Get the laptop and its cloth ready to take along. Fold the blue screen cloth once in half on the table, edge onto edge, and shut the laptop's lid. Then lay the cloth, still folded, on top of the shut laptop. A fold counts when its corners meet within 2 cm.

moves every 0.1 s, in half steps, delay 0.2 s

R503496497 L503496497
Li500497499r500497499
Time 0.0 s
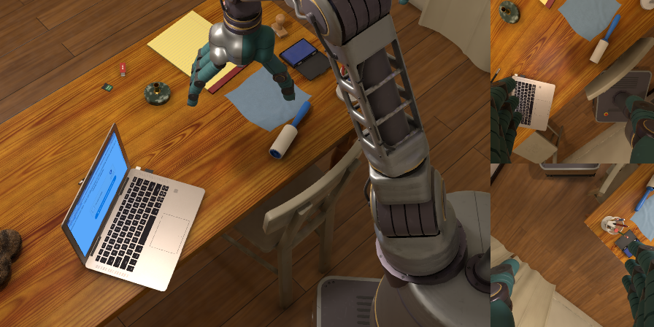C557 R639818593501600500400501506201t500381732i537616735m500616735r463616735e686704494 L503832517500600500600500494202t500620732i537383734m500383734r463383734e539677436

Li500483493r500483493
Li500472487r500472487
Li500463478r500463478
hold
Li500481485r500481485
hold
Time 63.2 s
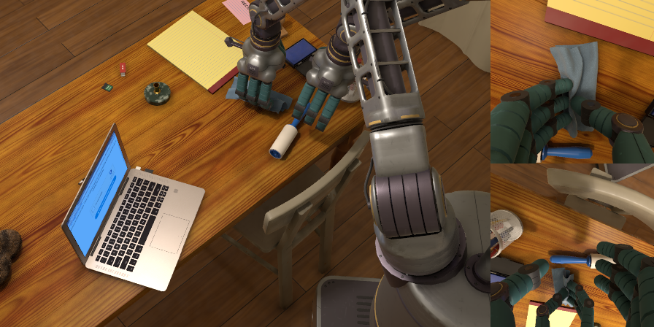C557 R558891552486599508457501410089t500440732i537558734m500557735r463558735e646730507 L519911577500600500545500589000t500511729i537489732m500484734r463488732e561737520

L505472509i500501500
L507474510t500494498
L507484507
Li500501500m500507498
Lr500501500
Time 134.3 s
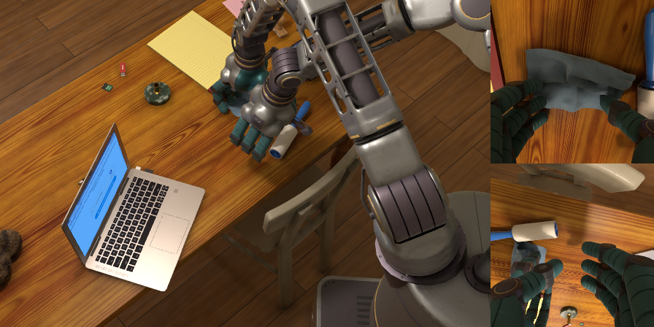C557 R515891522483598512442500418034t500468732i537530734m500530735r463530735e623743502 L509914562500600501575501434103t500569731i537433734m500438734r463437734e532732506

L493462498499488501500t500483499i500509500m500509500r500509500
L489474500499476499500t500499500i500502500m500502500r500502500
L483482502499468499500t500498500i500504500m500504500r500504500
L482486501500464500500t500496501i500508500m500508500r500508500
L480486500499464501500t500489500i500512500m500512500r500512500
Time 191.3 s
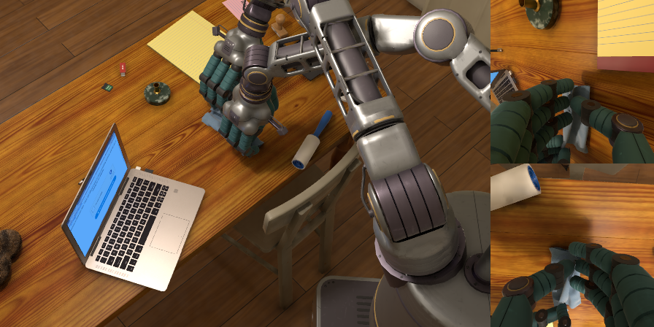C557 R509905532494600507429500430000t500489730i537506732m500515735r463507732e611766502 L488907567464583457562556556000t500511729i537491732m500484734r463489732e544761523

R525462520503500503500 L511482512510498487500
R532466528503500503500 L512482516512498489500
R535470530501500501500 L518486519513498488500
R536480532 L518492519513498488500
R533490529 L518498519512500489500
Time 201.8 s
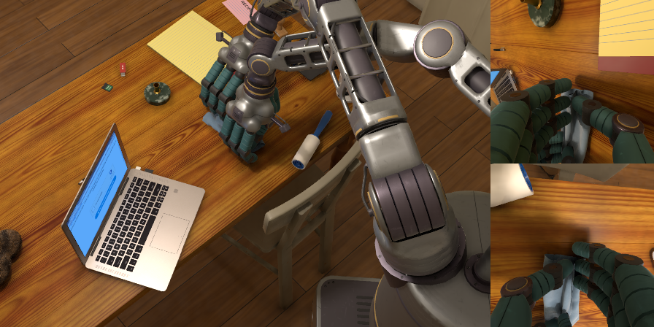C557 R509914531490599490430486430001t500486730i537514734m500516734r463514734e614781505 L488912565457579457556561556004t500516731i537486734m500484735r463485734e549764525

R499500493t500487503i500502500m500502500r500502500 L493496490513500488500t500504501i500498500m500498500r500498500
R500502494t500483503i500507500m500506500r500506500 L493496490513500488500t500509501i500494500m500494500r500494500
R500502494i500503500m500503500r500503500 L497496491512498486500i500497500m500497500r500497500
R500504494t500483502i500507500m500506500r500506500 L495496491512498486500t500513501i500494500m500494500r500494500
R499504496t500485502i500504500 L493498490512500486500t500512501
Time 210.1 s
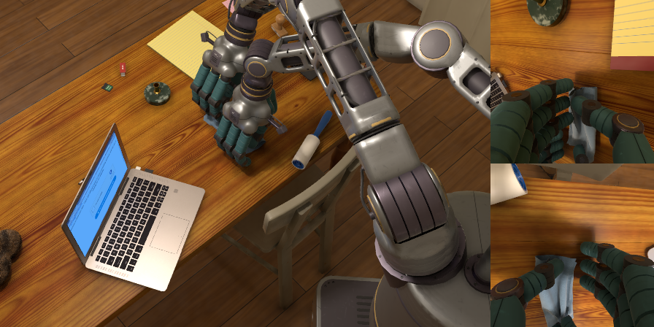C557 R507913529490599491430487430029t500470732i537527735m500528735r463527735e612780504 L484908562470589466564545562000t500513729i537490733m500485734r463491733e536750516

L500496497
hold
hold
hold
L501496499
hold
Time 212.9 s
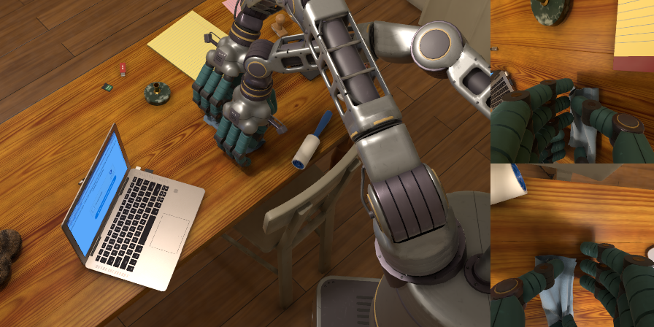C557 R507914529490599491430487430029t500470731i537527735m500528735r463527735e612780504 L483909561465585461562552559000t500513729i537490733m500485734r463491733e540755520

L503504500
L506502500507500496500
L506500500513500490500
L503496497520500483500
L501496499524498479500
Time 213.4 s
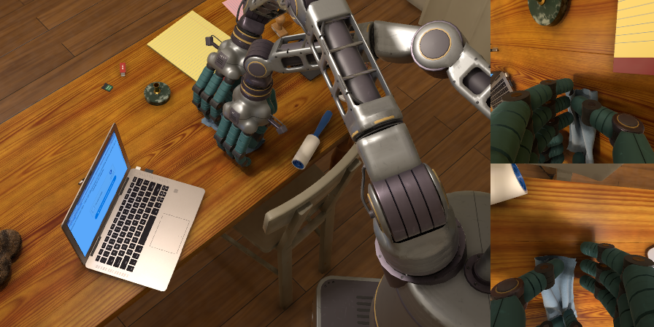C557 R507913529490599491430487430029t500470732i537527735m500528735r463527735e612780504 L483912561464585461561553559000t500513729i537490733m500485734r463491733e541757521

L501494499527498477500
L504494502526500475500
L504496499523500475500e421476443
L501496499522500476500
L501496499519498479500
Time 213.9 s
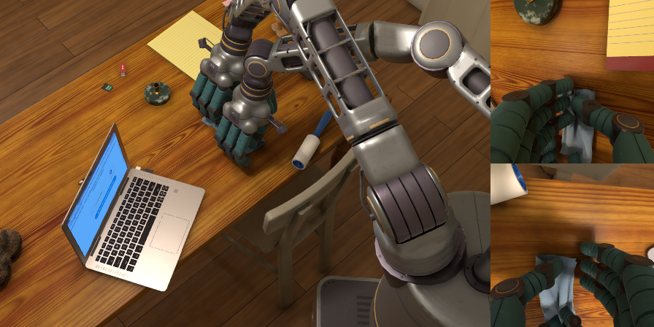C557 R507913529491599491430487430029t500470732i537527735m500528735r463527735e612780504 L485913562478596480568530567000t500513729i537490733m500485734r463491733e529745511

L503496500516498482500
hold
hold
hold
R503506497t500497501
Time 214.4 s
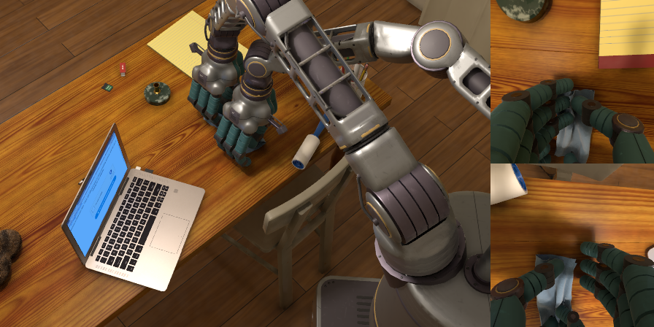C557 R507913529490599491430487430029t500470732i537527735m500528735r463527735e612780504 L485913563493600493571510570000t500513729i537490733m500485734r463491733e516741500

hold
R502506496 L500496497
hold
hold
hold
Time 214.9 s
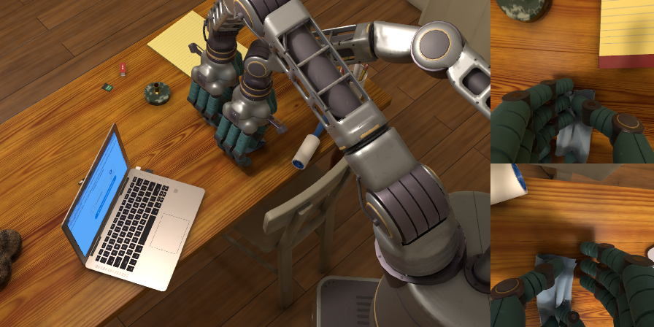C557 R507913529491599491430487430029t500470732i537527735m500528735r463527735e612780504 L485913563494600494571509570000t500513729i537490733m500485734r463491733e515741500

hold
hold
hold
hold
hold
Rt500497501
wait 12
L497496494501500499500
L495496491503500497500t500501501i500497501m500502499r500497501
L493496490t500505502i500494502m500499500r500494501
L499496493t500507502i500493502m500497500r500492501
L500498494501500499500t500509502i500493501m500495500r500493501
L499498496t500506501i500497500m500497500
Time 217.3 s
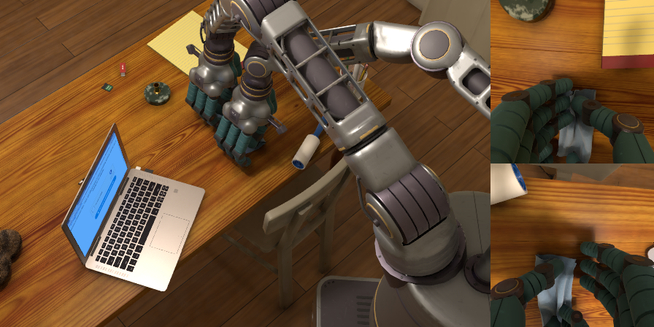C557 R507913529491599491430487430029t500470732i537527735m500528735r463527735e612780504 L484913562495600495571508570000t500514730i537487733m500486734r463488734e513740498

L497498494501500499500t500508501i500496500m500496500r500495500
L499498496501500499500t500507501r500497500
Rt500498501 L497498494501500499500t500509501i500495500m500495500r500495500
L499498496501500499500t500508501m500497500
L499498496t500509501i500496500m500496500r500496500
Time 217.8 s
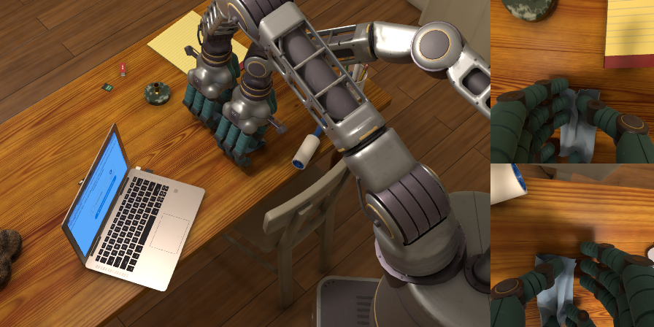C557 R507913529491599491430487430029t500470732i537527735m500528735r463527735e612780504 L483913561496600496571506570014t500523731i537480734m500480734r463480734e512740497

L499498496t500508501
hold
Lt500504501
hold
Lt500501501
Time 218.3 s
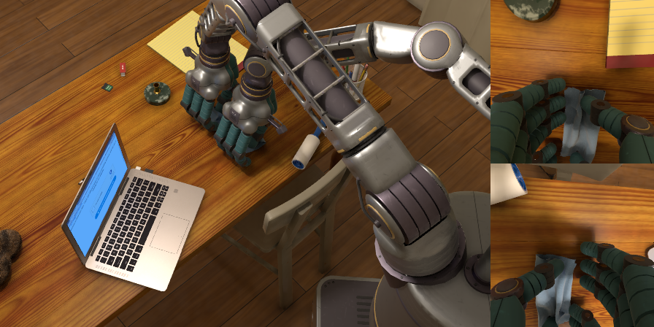C557 R507913529491599491430487430029t500470732i537527735m500528735r463527735e612780504 L483913560497600497571505570028t500531732i537475734m500475734r463475734e511740495

hold
Lt500500501
Lt500499501i500501500m500501500
L503490497t500499500
L506482500t500495498i500503499m500503499r500503499
L508480506t500494499i500503500m500503500r500503500
L511482512t500495499i500502500m500502500r500502500
Rt500498502 L512490513t500500501r500500501
L514494514t500497501i500504501m500504501r500504501
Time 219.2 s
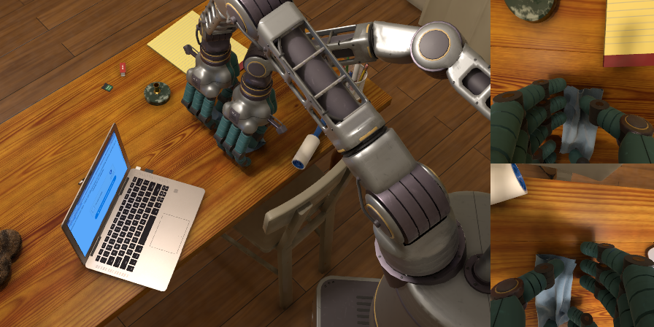C557 R507913529491599491430487430029t500470732i537527735m500528735r463527735e612780504 L484911561497600497571505570022t500527731i537477734m500477734r463477734e511738495

L513500510i500504500m500504500r500504500
L510502507t500495500i500504500m500504500r500505500
Rt500497501 L506506503t500498499r500502499
L504508502t500494498i500504499m500504499r500504499
L503510500501500499500t500499500i500501500m500501500r500501500
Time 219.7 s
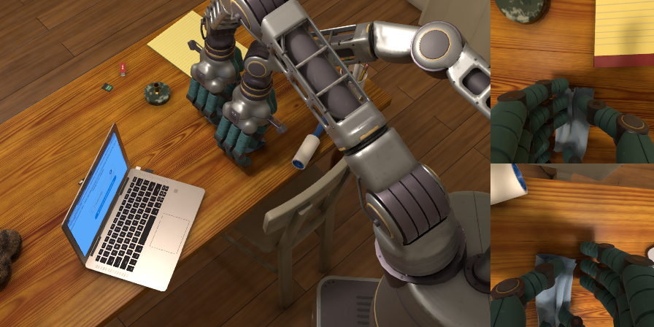C557 R507913529491599491430487430029t500470732i537527735m500528735r463527735e612780504 L486910564496600496571505570013t500523732i537481735m500481735r463481735e513739497

L501510499504500499500t500496499i500502499m500502499r500502499
Lt500500501i500499500m500499500r500499500
Lt500501500
Rt500497501 L500498494t500503501
L500498494t500504501i500497501m500497501r500497501
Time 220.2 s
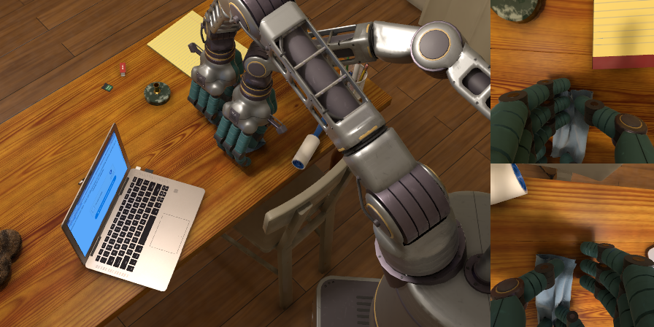C557 R507913529491599491430487430029t500470732i537527735m500528735r463527735e612780504 L487913565497600498571504570006t500519731i537484734m500484734r463484734e513740498

L497498494t500504501i500496501m500496501r500496501
L497498494t500504501i500496501r500496501
L497498494500500497500t500506501i500495500m500495500r500496500
L497498494i500497500m500497500
L497500494500500500500t500508501i500496500m500496500r500496500
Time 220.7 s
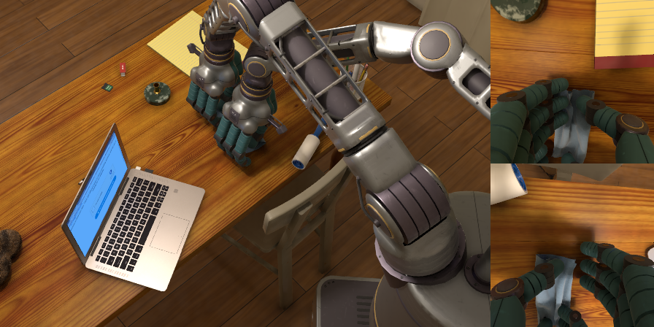C557 R507913529491599491430487430029t500470732i537527735m500528735r463527735e612780504 L486913564497600498571503570014t500522731i537480735m500480735r463480735e512740497

Rt500497501 L500500494i500497500m500497500
Lt500506501
Lt500505501
hold
hold
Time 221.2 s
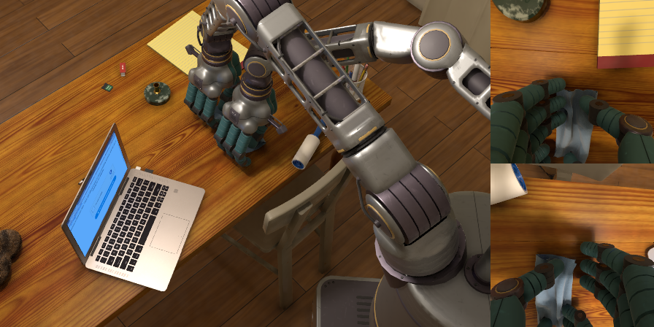C557 R507913529491599491430487430029t500470732i537527735m500528735r463527735e612780504 L485913563498600498571502571025t500528732i537475735m500475735r463475735e511740496

R503490494 L501486499
R503476494t500494501i500503500m500503500r500503500 L501472499t500506501i500497500m500497500r500496500e493496493
R502462493501502501500t500489500i500508500m500508500r500508500 L497462497t500509500i500491500m500491500r500491500e492490489
R500454486504504499500t500493500i500508500r500508500 L493458493500502500500i500491500m500490500r500490500e492488486
R495450469510506496500t500497499e485460484 L481460483500504497500t500504500i500493500m500493500e485490481
R491448456516510493500e472446471 L467460474500504497500t500501500e477492473
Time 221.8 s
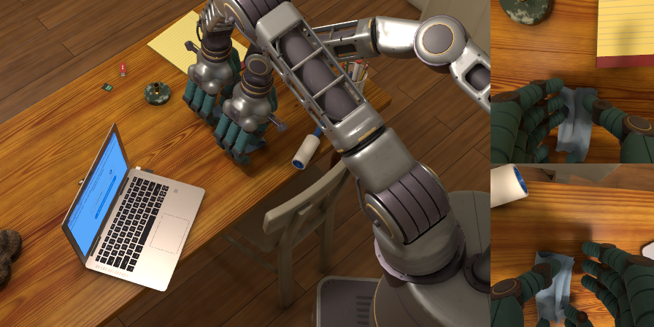C557 R507909528490599491429487431041t500462732i537532735m500532735r463532735e613777505 L485908563498600498571503570038t500536732i537470735m500470735r463470735e510737494

R487448452517510492500 L455460468499506496500
R491456459517510492500 L455460465499506496500
R496472476 L455458468499506496500
L458460468499506496500
L461464474
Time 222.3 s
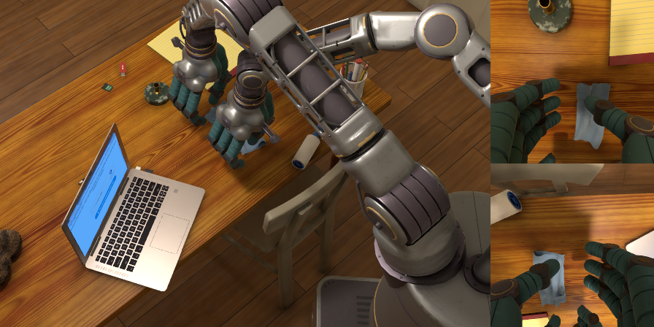C557 R504897519494600506423499436046t500461732i537536735m500535735r463536735e609760498 L475898556500600498575501567045t500538732i537465735m500465735r463465735e506732486

L469470477500504497500
L481480485
hold
hold
hold
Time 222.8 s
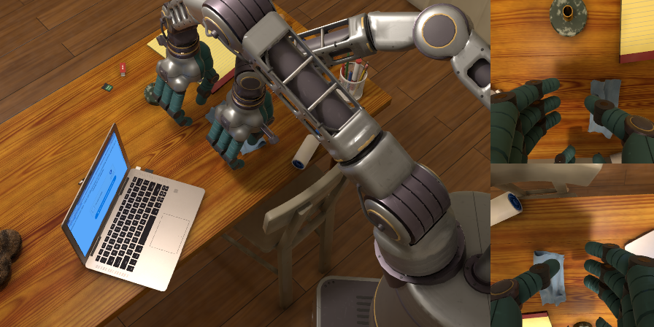C557 R504897519495600505423500436046t500461732i537536735m500535735r463536735e608759497 L467892551503600498577499564045t500538732i537465735m500465735r463465735e502728478

R515496505500508500500m500501500 L495474486499506501500t500502500i500498500m500498500r500498500
R529496511500518500500 L485450473499514501500t500507500i500492500m500492500r500492500
R545496518499528501500 L474424461501520501500t500512500i500488500m500488500r500488500
R553496521497534500500 L470412454501524499500m500490500e488460445
R559498527497536500500 L466406450500526500500e490460440
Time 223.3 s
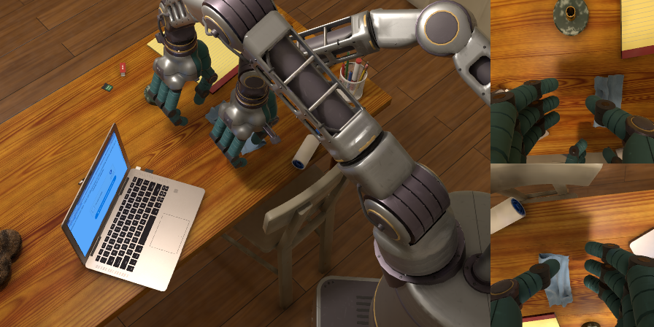C557 R507897521496600506418500443046t500461732i537536735m500536735r463536735e609757498 L465886548501600497581500559053t500542732i537460735m500460735r463460735e502725476

R559498527497538500500 L464408445499526499500
R560498525496538501500 L462412443499528499500
R559496527497538500500 L456416437499528499500
R559496527496536498500e531496518 L453426431499526499500
R557498525496536498500e529500519 L451434425499526499500
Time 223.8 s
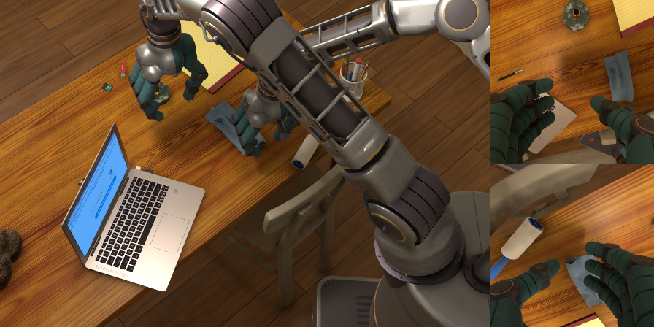C557 R522898528496600505403497474046t500461732i537536735m500536735r463536735e618751502 L455863535500600499593501537069t500550732i537453735m500453735r463453735e503711460

R560498528497536500500 L446444421499528499500
R557498525497538500500 L442450417499526499500
R560498525496538498500 L440456414499526499500
R559498527496536498500 L440458414499526499500
R560498525497536500500 L440464414499526499500
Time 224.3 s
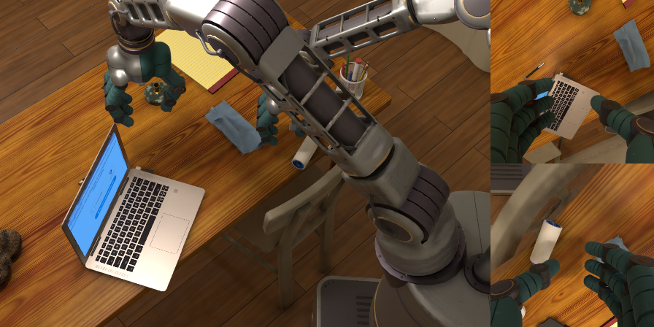C557 R537898535497600503400496509046t500461732i537536735m500536735r463536735e628746506 L441849515499600499599501512070t500550732i537453735m500453735r463453735e504702445

R560498525497538500500 L440474411500526500500e484506463
R555496525497536500500 L440486408500526500500e480512464
R552498522497532500500 L437494408500526500500e477516470
R539496518499524499500 L440504414500526500500e472522474
R529498511499516499500 L445512420499524501500e471524478
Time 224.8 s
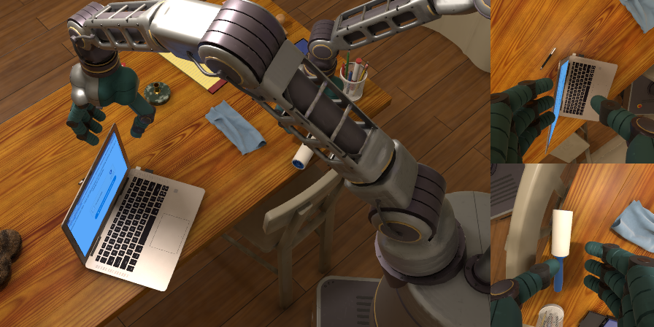C557 R552898542497600502409496541046t500461732i537536735m500536735r463536735e636741508 L425843493500600500599500486070t500550732i537453735m500453735r463453735e503700433

L455512433499518501500
L469506450499512501500
R501496499 L485500473
hold
hold
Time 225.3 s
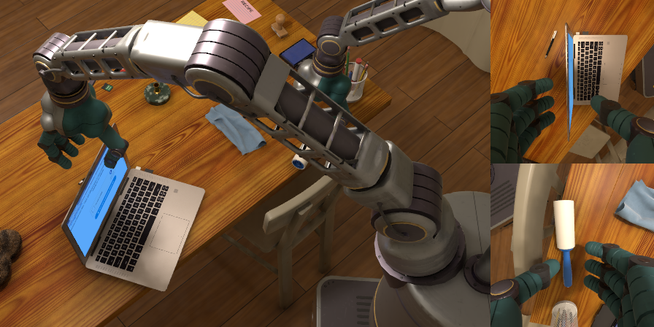C557 R556898544497600501413497550046t500461732i537536735m500536735r463536735e640739509 L412845476501600501595499469070t500550732i537453735m500453735r463452735e497704427

hold
R501516499 L507520504
R503536500 L511544512
R504548502 L514564517
R504544502 L515564516
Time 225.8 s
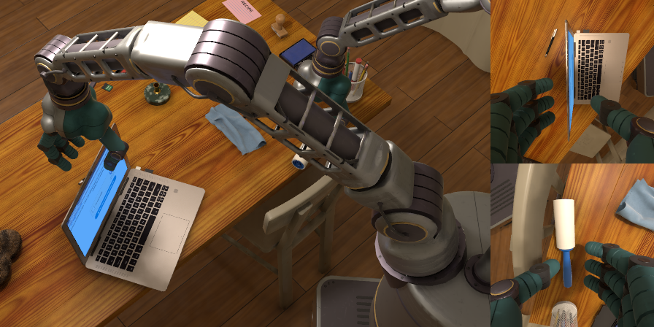C557 R557901544498600501413497550046t500461732i537536735m500536735r463536735e639740509 L413848476500600500595500469070t500550732i537453735m500453735r463452735e497704427

R503532500 L525558512501502501500
R503524497 L540548504
R501520499 L560528490501500501500
R501520499i500499500m500499500 L577508479e520474489
L588498471500500497500
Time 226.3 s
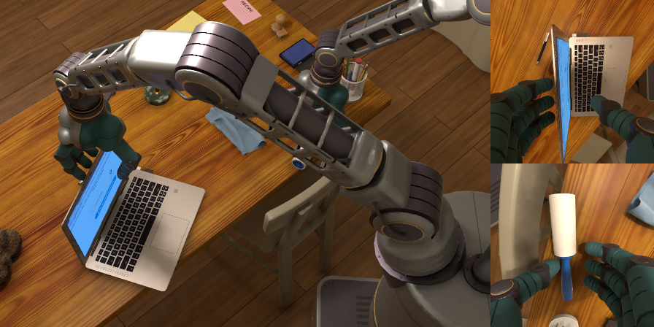C557 R557911545498600501413498550046t500461732i537536735m500536735r463536735e636748511 L419865480501600500595499469070t500550732i537452735m500452735r463452735e493709430

R500500500t500502500m500498500r500499500 L590502469
Ri500498500 L585512471i500501499
R497496500i500498500m500497500r500498500 L584520472497500494500m500501499
R496496501m500498500 L581528472
R496496501t500505499i500497499m500496499r500497499 L577534473499500493500
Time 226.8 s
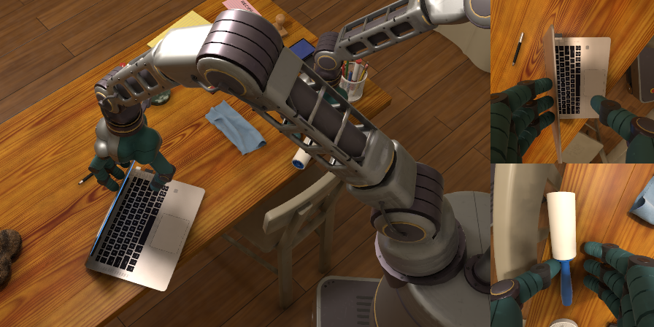C557 R557914545498600501413498550043t500463732i537534735m500535735r463535735e635750511 L441867473500600500595500469070t500550732i537451735m500452735r463452735e502699427

R496496501t500499500i500499500m500499500r500499500 L573542475i500502500
R496496501t500504499i500497499m500497499r500498499 L568550476
R494496503t500501500i500498500m500498500r500499500 L564556477497500494500r500500499e474526508
R493498501t500502500i500499500m500499500 L560562479
R491498503t500508498i500496499m500496499r500496499 L551566481499500496500
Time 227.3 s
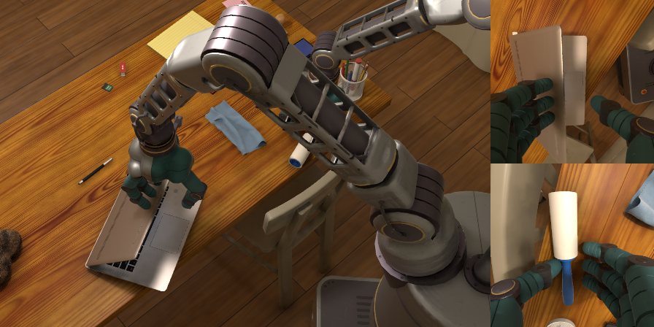C557 R555914546498600501413497550037t500465731i537531734m500531734r463533734e634751511 L460879467503600499595497469070t500550732i537452734m500452734r463452735e504698428

R490496504t500500501i500499501m500500501r500499501 L546568484
R489496505t500501500i500499500m500499500r500499500 L533562488
R489496505t500506498i500496499m500496499r500497499 L526554492499500499500
R489496505t500499501i500501500m500501500r500499500 L519544493
R489494505i500501501m500501501 L516540493499500499500
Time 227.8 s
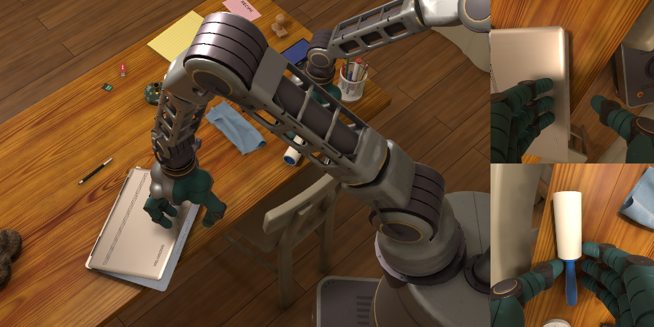C557 R552914547498600501413498550032t500468731i537529734m500529734r463531734e633753511 L471897463506600498595494469070t500550732i537453734m500452734r463452734e496706432

R490496504i500502501 L510534496i500499500
R489496505m500501500 L507530496
R490498504 L506524497
R490496504 L506524497
R490496507 L503514497
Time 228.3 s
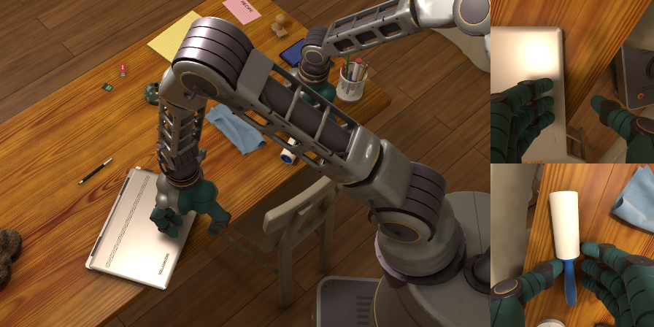C557 R549914549498600501413498550033t500468732i537529735m500529735r463530734e631755511 L474908463507600498595493469070t500550732i537452734m500452734r463452734e491714437

R490496507 Lm500498501r500499501
R490498504
R490496504e494520503 Li500497502m500497502r500498502
R490496504
R491496505
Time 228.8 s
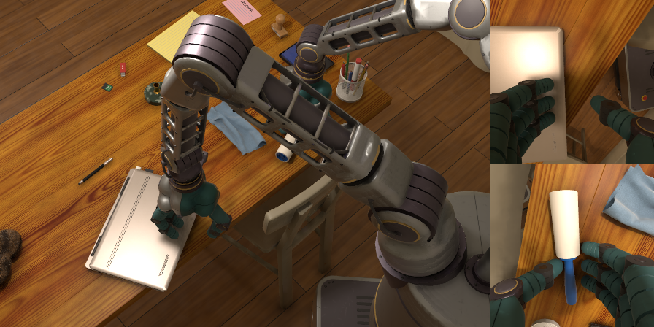C557 R546914551498600501413498550033t500468732i537529735m500530734r463530734e629758511 L474909463505600499595495469068t500550732i537454733m500454733r463454733e491715440

R490496504 Li500496502m500496502r500497502
R491496503
R494496503 Li500495502m500495502
R494496503 Lr500496501
R496498501
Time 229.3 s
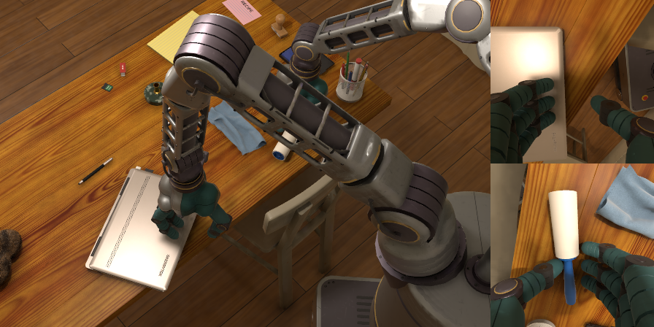C557 R543914553498600501413498550033t500468732i537529735m500530734r463530734e628761511 L474909463504600499595496469068t500550732i537454734m500454735r463454735e491715440

R496498501 Li500494501m500494501
Lr500496501
L503510497
Lm500494501r500496501
Li500494501r500496501
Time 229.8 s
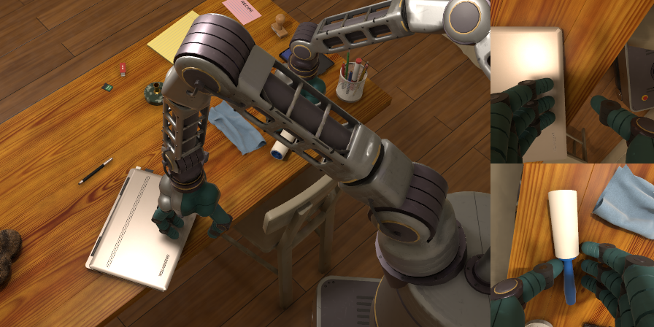C557 R542914553498600501413497550033t500468732i537529735m500530734r463530734e627762511 L474909463504600499595496469069t500550732i537453734m500453735r463453735e491715440

Lm500494501
Lr500496501
Lm500494501
Lr500496501
hold
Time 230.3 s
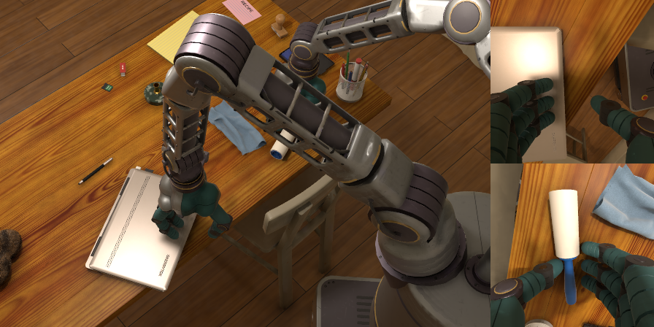C557 R542914553498600501413497550033t500468732i537529735m500530734r463530734e627762511 L474909462504600499595495469069t500550732i537453734m500453734r463452735e491715440

Rt500497500i500503500m500503500r500502500 L501506499i500494501
Rr500503500 L501486499i500494502
L501460499r500496501
Rt500496500i500504500m500504500r500504500 L503436500i500499500m500499500r500499500
R503490497 L506428503t500496500i500505499m500503500r500504500e523460464
R503470497t500497500 L512434524501506499500t500494499i500507498m500510499r500506499e522466479
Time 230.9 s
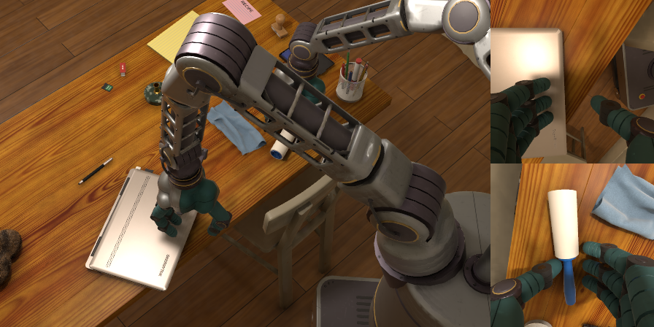C557 R542914553498600501413497550039t500465732i537532735m500532734r463533734e627762511 L474904463506600498595494469075t500550732i537447736m500447735r463449735e492712438

R503448497 L517448547501510499500t500494499i500506499m500512499r500506499e520478500
R503434497 L524468571500516500500t500495499i500506499m500506499r500506499e512494527
R507432496 L529488585500518500500t500497500i500505500m500504500r500505500
R517430492 L531496593501520501500i500505500r500505500
R533430485 L531496593503520503500i500499500m500501500r500501500
